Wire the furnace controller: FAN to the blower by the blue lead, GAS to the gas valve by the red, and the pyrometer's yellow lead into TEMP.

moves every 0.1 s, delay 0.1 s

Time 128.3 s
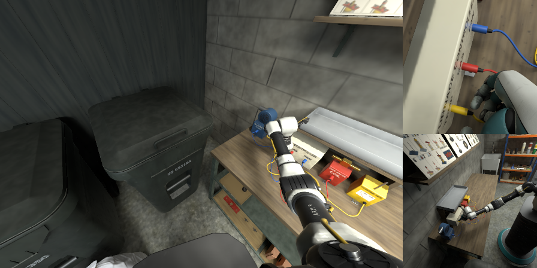C543 R619646386510570570541562433015t517526606i517568608m507544574r490540565l478540558e576606295

R477454482
R479460484l500500501
R483468487
R487475489
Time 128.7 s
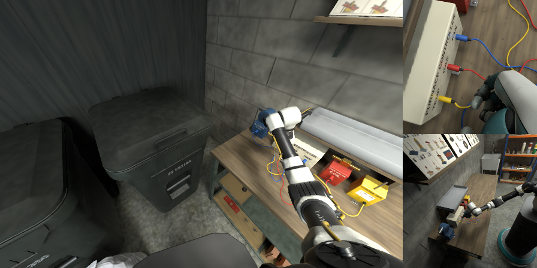C543 R610629379510570571541562433015t517526606i517567608m507544574r490540566l479539559e581608289

R492485493
hold
hold
hold
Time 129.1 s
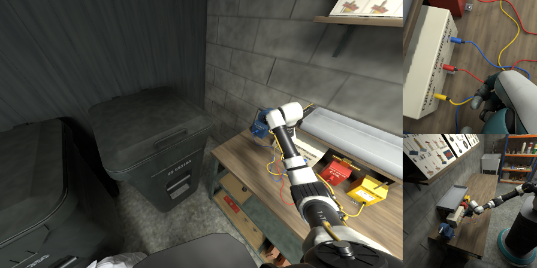C543 R607625377510570570541561433015t517526606i517567608m507544574r490540566l479539560e583607289

hold
hold
hold
hold
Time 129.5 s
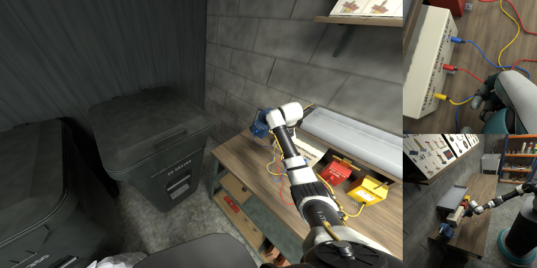C543 R607625377509571570541561433015t517526606i517567608m507544574r490540566l479539560e583607289

hold
hold
hold
hold
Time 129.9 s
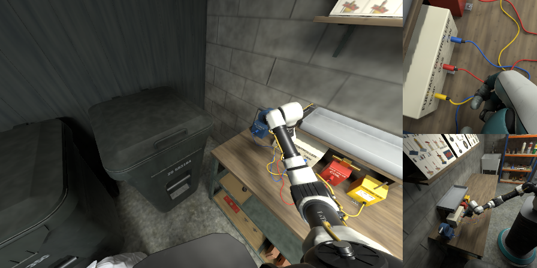C543 R607625377509570570541561433015t517526606i517567608m507544574r490540566l479539560e583607289

done
